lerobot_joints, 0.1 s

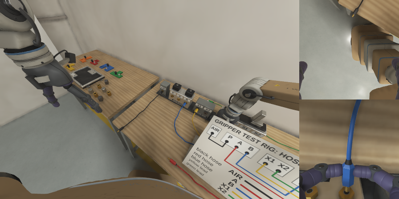R joints 93 34 -121 73 -61 10 71, 453 -349 898, 1 0 -100, 50 87 0, 10, tips 0 -15 129, 0 11 128. L joints 148 44 -104 132 -83 48 -94, 258 274 1207, 0 0 -100, 0 -100 0, 126, tips 0 75 146, 0 -74 147. Torso joints 583. Base. Camera 96 12 1453, 67 11 -73, 15 -99 0
{"right_j1.pos": 92.6, "right_j2.pos": 33.6, "right_j3.pos": -121.1, "right_j4.pos": 72.9, "right_j5.pos": -61.2, "right_j6.pos": 9.6, "right_j7.pos": 71.2, "right_grip.pos": 8, "right_thumb_x.pos": 0.0, "right_thumb_y.pos": -14.6, "right_thumb_z.pos": 129.0, "right_index_x.pos": 0.0, "right_index_y.pos": 11.5, "right_index_z.pos": 128.1, "left_j1.pos": 147.7, "left_j2.pos": 44.2, "left_j3.pos": -103.7, "left_j4.pos": 132.3, "left_j5.pos": -83.3, "left_j6.pos": 47.8, "left_j7.pos": -94.1, "left_grip.pos": 100, "left_thumb_x.pos": 0.0, "left_thumb_y.pos": 74.6, "left_thumb_z.pos": 146.0, "left_index_x.pos": 0.0, "left_index_y.pos": -74.0, "left_index_z.pos": 146.6, "t1.pos": 583.4, "forward.pos": 0.0, "left.pos": 0.0, "turn_left.pos": 0.0}

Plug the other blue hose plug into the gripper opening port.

{"right_j1.pos": 92.5, "right_j2.pos": 33.3, "right_j3.pos": -121.4, "right_j4.pos": 71.6, "right_j5.pos": -61.1, "right_j6.pos": 10.2, "right_j7.pos": 70.4, "right_grip.pos": 0, "right_thumb_x.pos": 0.0, "right_thumb_y.pos": 4.1, "right_thumb_z.pos": 114.2, "right_index_x.pos": 0.0, "right_index_y.pos": -12.7, "right_index_z.pos": 113.9, "left_j1.pos": 147.7, "left_j2.pos": 44.2, "left_j3.pos": -103.7, "left_j4.pos": 132.3, "left_j5.pos": -83.3, "left_j6.pos": 47.8, "left_j7.pos": -94.1, "left_grip.pos": 100, "left_thumb_x.pos": 0.0, "left_thumb_y.pos": 74.6, "left_thumb_z.pos": 146.0, "left_index_x.pos": 0.0, "left_index_y.pos": -74.0, "left_index_z.pos": 146.6, "t1.pos": 583.4, "forward.pos": 0.0, "left.pos": 0.0, "turn_left.pos": 0.0}
